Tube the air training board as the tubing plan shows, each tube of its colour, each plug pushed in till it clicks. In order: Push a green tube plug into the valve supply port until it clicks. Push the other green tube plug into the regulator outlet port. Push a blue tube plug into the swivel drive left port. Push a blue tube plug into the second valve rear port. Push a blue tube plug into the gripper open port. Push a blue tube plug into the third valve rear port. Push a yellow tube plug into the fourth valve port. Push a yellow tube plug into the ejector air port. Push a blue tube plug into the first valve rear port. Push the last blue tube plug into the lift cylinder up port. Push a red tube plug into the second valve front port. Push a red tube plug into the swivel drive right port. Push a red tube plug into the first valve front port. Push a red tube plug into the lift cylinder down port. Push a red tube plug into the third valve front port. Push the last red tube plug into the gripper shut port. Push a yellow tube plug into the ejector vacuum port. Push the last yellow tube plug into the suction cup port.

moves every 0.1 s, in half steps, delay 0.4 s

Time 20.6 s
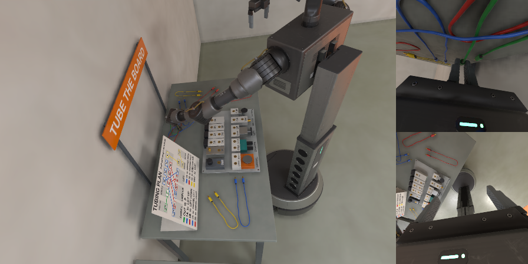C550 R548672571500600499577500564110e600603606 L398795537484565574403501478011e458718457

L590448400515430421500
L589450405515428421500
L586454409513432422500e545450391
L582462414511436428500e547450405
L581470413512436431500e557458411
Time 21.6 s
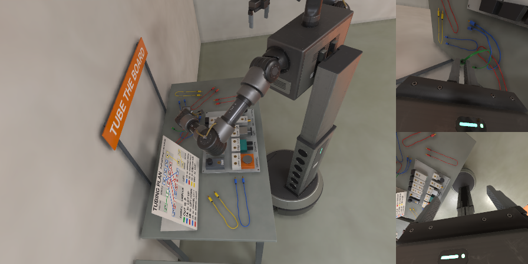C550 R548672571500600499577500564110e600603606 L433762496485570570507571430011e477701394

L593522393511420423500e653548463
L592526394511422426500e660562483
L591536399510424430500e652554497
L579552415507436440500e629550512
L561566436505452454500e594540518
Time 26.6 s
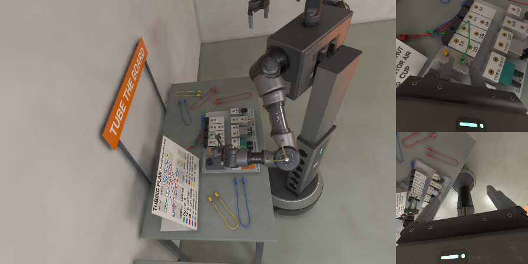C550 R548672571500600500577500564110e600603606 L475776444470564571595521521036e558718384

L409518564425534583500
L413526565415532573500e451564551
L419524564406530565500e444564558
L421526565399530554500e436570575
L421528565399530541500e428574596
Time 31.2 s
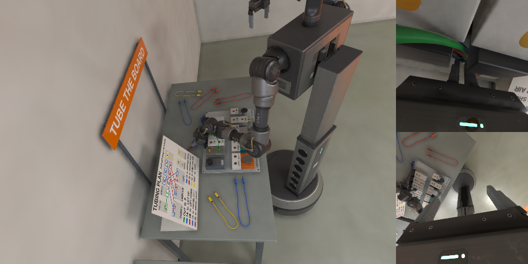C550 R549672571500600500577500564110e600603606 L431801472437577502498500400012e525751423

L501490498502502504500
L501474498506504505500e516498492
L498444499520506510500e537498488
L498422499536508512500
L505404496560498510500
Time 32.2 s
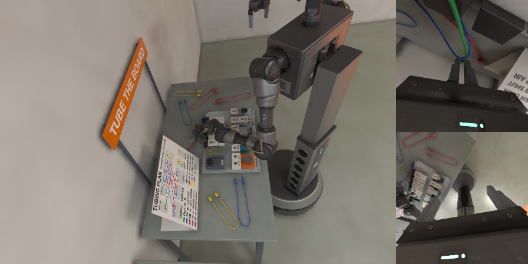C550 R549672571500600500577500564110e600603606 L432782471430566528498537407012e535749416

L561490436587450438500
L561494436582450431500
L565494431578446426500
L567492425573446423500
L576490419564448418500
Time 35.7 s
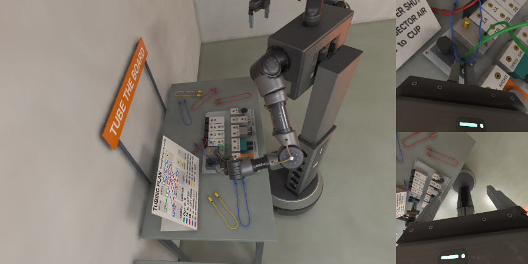C550 R549672571500600500577500564110e600603606 L472791429470573561590501544012e551724386

L497502498500500500500
L500500500497500498500
hold
L500502500498500499500
hold
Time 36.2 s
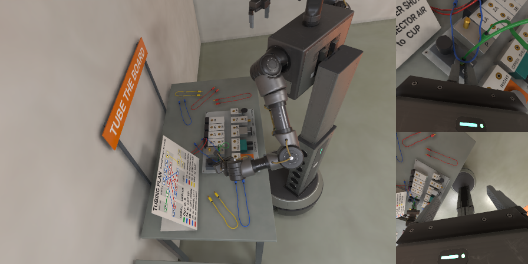C550 R549673571500600500577500564110e600603606 L472792429470573561590501544011e551724387

hold
hold
hold
hold
hold
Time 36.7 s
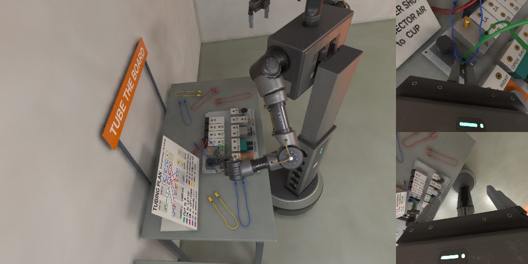C550 R549672571500600500577500564110e600603606 L472792429470573561590500544011e551724386

hold
hold
hold
hold
hold
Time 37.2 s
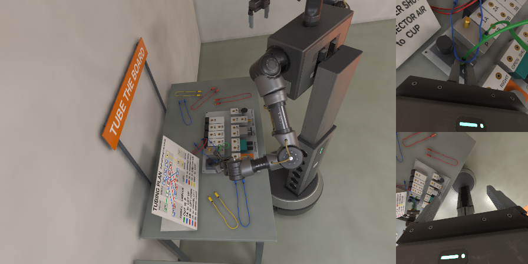C550 R549672571500600500577500564110e600603606 L472792429470573561590500544011e551724386

hold
hold
hold
hold
hold
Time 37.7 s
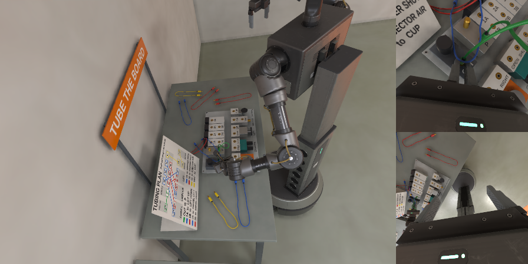C550 R549672571500600500577500564110e600603606 L472792429470573561590500544011e551724386

hold
hold
hold
hold
hold
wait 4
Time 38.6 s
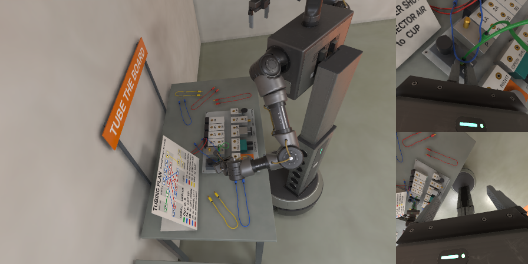C550 R549672571500600500577500564110e600603606 L472792429470573561590500544011e551724386

hold
hold
hold
hold
L502502501497500498517
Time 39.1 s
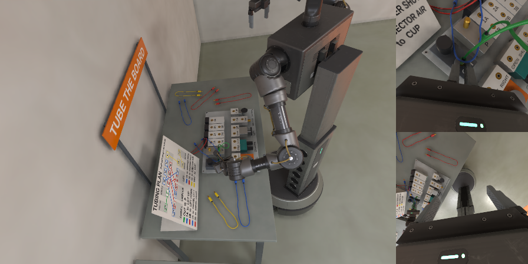C550 R549672571500600500577500564110e600603606 L472792429470573561590500544011e551724386

hold
hold
hold
hold
hold
L505492496502500501500
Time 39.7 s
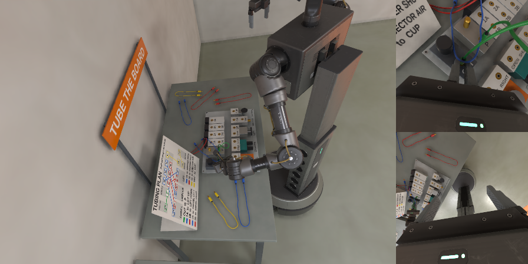C550 R549672571500600500577500564110e600603606 L472792429471574560590500544016e551724386

L511476486504500505500
L515454474509498514500
L520436467517498528500
L526416469522502544500
L535396486524512558500e588488526
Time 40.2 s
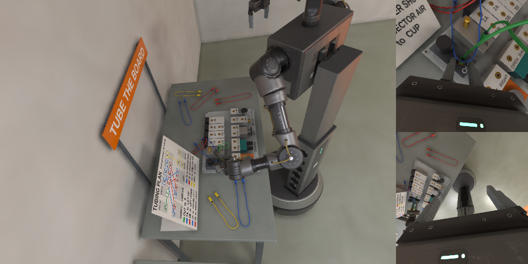C550 R548672571500600500577500564110e600603606 L473790428470574561590501544028e552723386

L540382510518524569500e575498534
L540382537509540577500e553494523
L526394562496552585500e520490503
L506416585487560590500e482496487
L485440596477564593500e447506477
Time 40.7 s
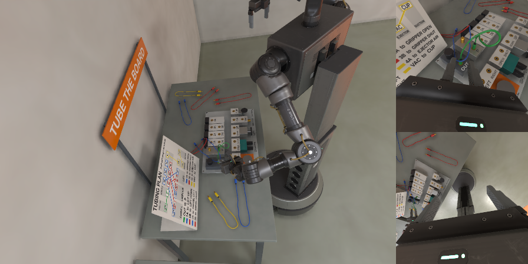C550 R549672571500600500577500564110e600603606 L480769423452547574587528540028e571718389

L469464604470566593500e416512472
L459482602463564590500e396512469
L451494598455562589500e380508470
L447500590451560588500e370500473
L443506579448560586500e361492478
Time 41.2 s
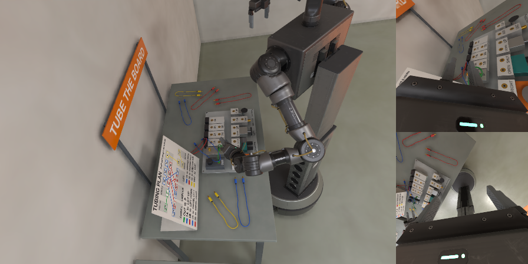C550 R549672571500600500577500564110e600603606 L482751440464526590558581499028e569718388

L434514571443560585500e348486486
L425522563439558584500
L417530557436556582500
L414538548432550577500
L413542542433538565500
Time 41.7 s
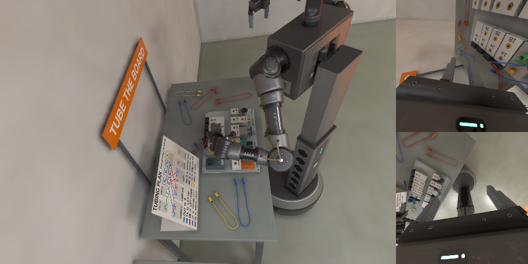C550 R549672571500600500577500564110e600603606 L469750463488545589476585454028e539719381

L416540539441518545500e358456543
L426540532454504528500e374456548
L443544522466494515500e410476547
L466548512481490506500
R501500498 L485542504489492502500
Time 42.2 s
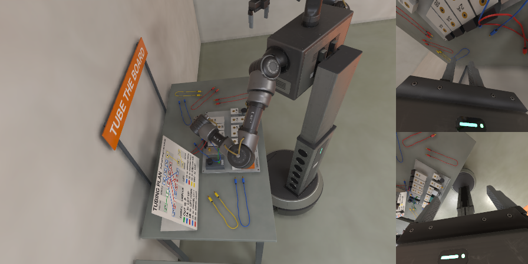C550 R548672571500600500577500564110e600603606 L446760477479580557416516447028e494710387

L498532499
L503516500
hold
hold
hold
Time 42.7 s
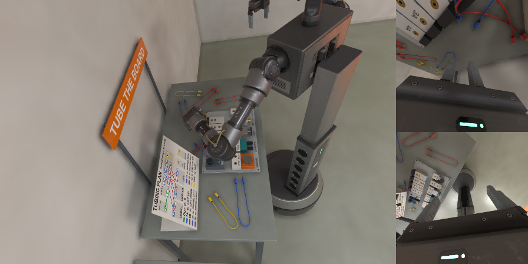C550 R548673571500600500576500564110e600603606 L438770480471587541418500443028e482709395

hold
L496514495490510497500
L494532488479524494500
L487554480468538489500
L485570474462546484500
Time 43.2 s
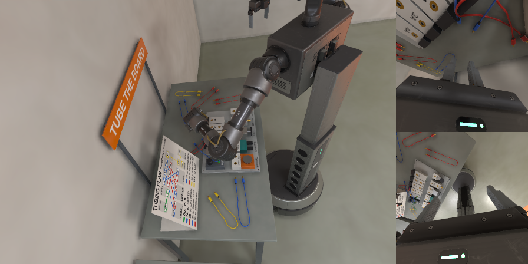C550 R548673571500600500577500564110e600603606 L438771481471587541418500443028e483710395

L483572472463546482500e436492565
L487564478472538484500e448496559
L494552485483524490500e467496540
L499538492e487504520
L502522497e500506507
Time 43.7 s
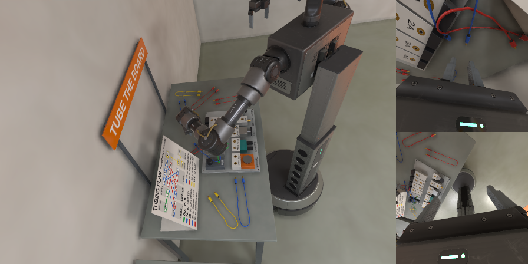C550 R548673571500600500577500564110e600603606 L435784476490597524405498470028e470707406

L503510500500500500500
hold
hold
hold
hold
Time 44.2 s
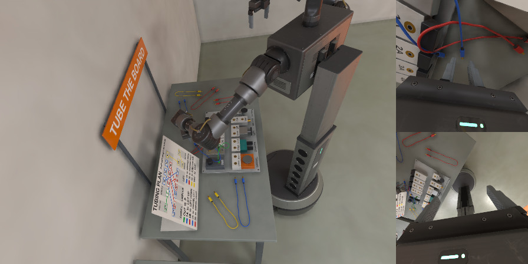C550 R549672571500600500576500564110e600603606 L434793474497598517402500481028e466707412

hold
L503498500
hold
hold
L500498500
hold
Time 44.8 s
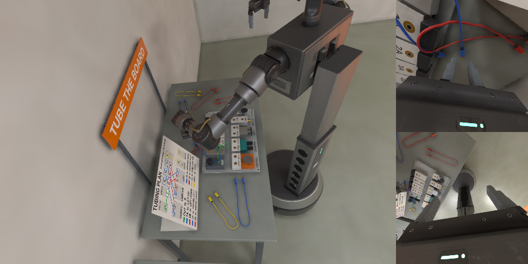C550 R549673571500600500577500564110e600603606 L434793474497598517402500481028e466707412

hold
L501514498500486500500
L501528496500472500500
L502542494500464500500
L501546496500466500500
L500544497500478500500
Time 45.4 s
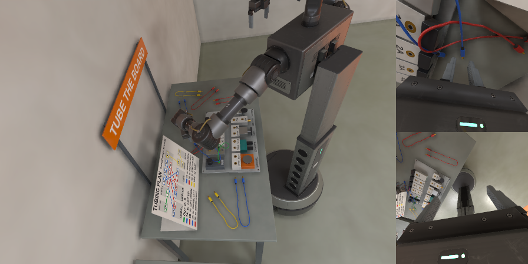C550 R549673571500600500577500564110e600603606 L434793474497598517402500480028e466707412

L500534500500490500500
L500518500
hold
hold
hold
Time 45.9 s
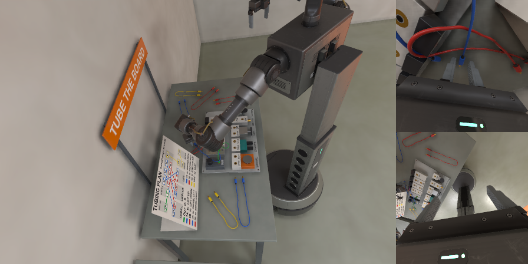C550 R549673571500600500577500564110e600603606 L434803473493598516410501457028e469714413

L500500500500500500472
hold
hold
hold
hold
hold
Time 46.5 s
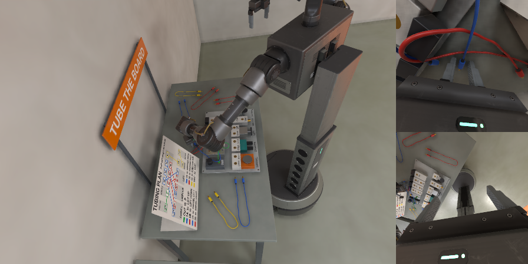C550 R549673571500600500577500564110e600603606 L434804473493598516410500457023e470714413

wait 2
L504476501
L509450502500502500500
L522424504502506501500
L538412503504512501500
L547402498504514501500e490430457
L549400492504514501500
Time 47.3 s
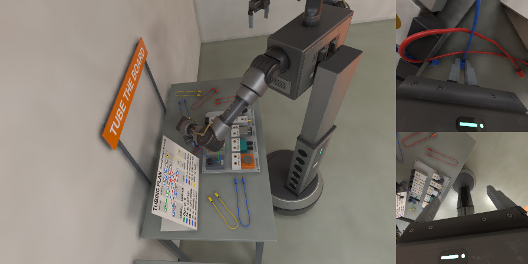C550 R548673571500600500577500564110e600603606 L435802473493598516410500457011e469712412

L544408485504514501500
L539414482503514500500e489398464
L533424482504512498500e505430466
L526426482504512498500e521468466
L521430476504510501500e534492461
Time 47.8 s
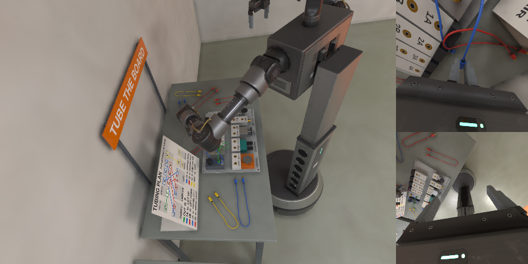C550 R549673571500600500577500564110e600603606 L444779472492598519406500466011e466693402

L514432471504510501500e535494464
L510432467502510501500e531488466
L506438472502510501500e525486474
L504452478e517484480
L501472488500504500500e508488489
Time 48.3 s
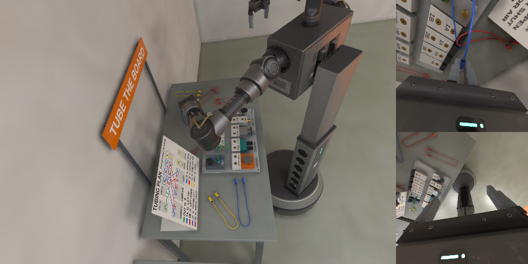C550 R548673571500600499577500564110e600603606 L451761467494597524403500475011e471684393

hold
hold
hold
hold
hold
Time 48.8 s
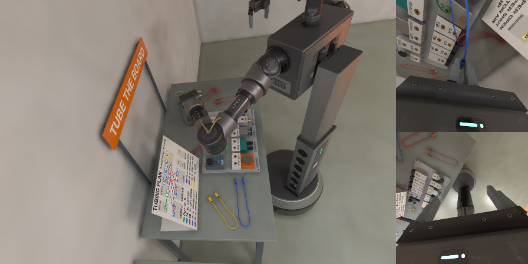C550 R549673571500600500577500564110e600603606 L452749462495597525402500481011e475681388

L502500501 B500500506
B500500518
L501500498 B500500535
B500500550
R498498493 L500502493 B500500563
R498498493 B500500569
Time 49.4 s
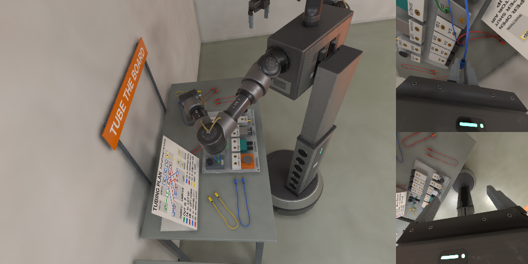C550 R548673571500600500576500565110e598603606 L452749461495597525402500480011e476681386

B500500573
B500500571
L502498501 B501500565
B501500557
L499498502 B500500544
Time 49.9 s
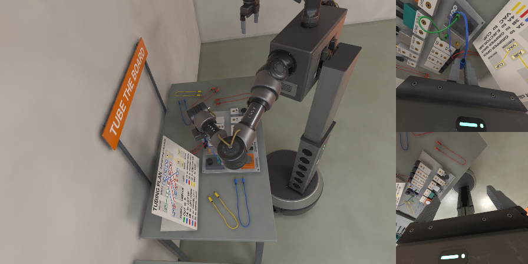C550 R531672558500600500561500579110e571603603 L461749431490597524408500461011e503682362

B500500528
L500498503 B501500511
R504500505 L500498507
hold
hold
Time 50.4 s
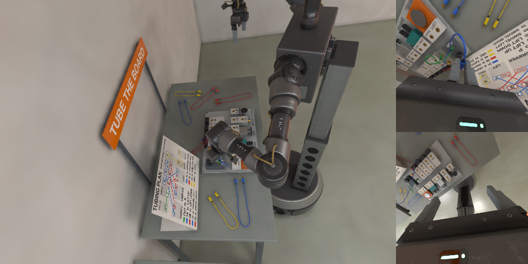C550 R518672543501600500543500590110e551603596 L475749404485597521418500443011e527682346

R500500500 L501500498
hold
hold
L500500500
hold
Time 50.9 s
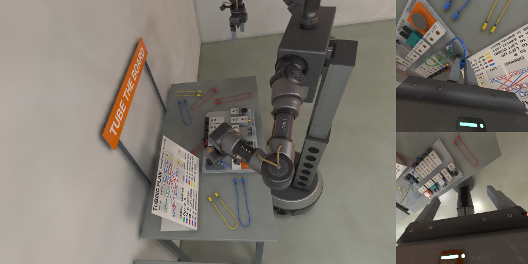C550 R518673544500600500543500590110e550603596 L476749404485597521419500442011e527681346

hold
hold
hold
L498520496498496499500
L494542495497490498500
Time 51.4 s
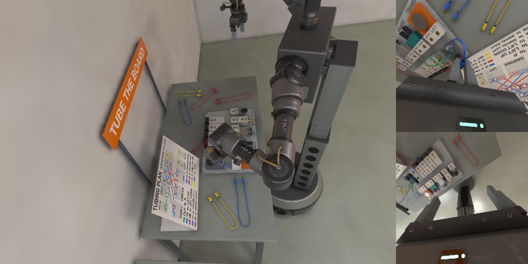C550 R518673543500600500543500590110e550603596 L476749404485597521419500442011e527681346

L489566492498484496500
L486582489496480495500
L483596490495478496500e466502512
L483598492495478496500e450490517
L486586495497480498500e446482519
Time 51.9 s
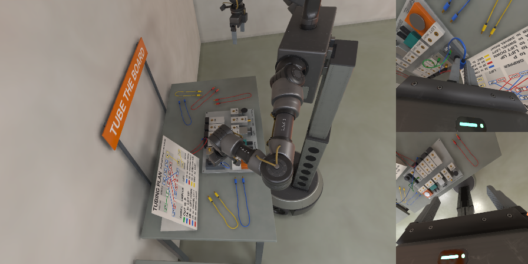C550 R518672543500600500543500590110e550603596 L475754403485597519421500439011e525681347

L489568492497486500500e465502516
L492560494497490500500e504554508
L495566496500492500500
L497578498498494499500
L498582499
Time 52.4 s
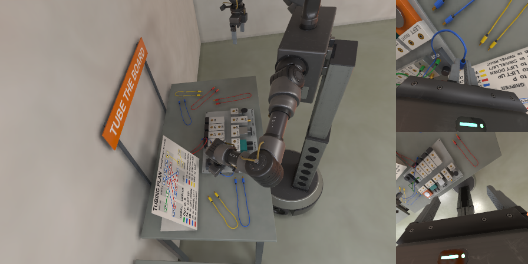C550 R518672543500600500543500590110e550603596 L471776401487598513433501426011e514678351

L499578502
L500564500
L500548500
L500532500
L500516500
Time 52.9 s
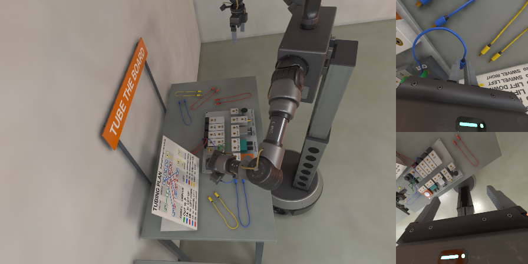C550 R518672543500600500543500590110e550603596 L470792400487598511436500423011e518696354

hold
hold
hold
L500498500500498500515
hold
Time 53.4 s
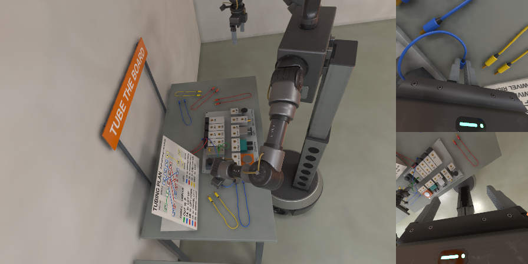C550 R518672543500600500543500590110e550603596 L470804400486598511436500423011e521706357

L500500500503500502500
L499502502508500509500
L498502503512500517487
L499498504521500526500
L500496503526500532500e569490475
L500494500530500537500
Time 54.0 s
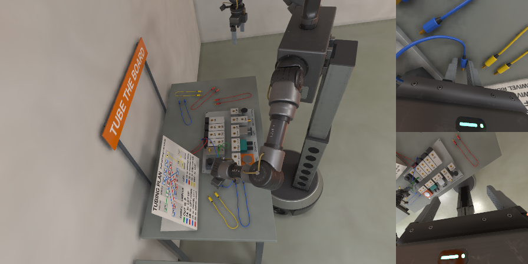C550 R518673543500600500543500590110e550603596 L470804400486598511437500422027e521705357

L501494498530500537500
L501496498530500537500
L502498497526500535500
L501498498523500532500
L503498500518500526500
